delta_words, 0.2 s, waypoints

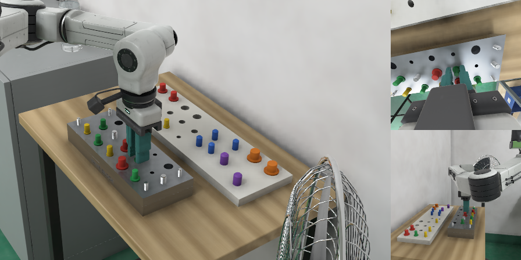R -81 696 1000, 0 100 0, 59 0 -80, 20. Base. Camera 1560, 3 54 84, 100 -5 0

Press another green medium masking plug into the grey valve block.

R right 0 tipaway 0 open 9 B500500500
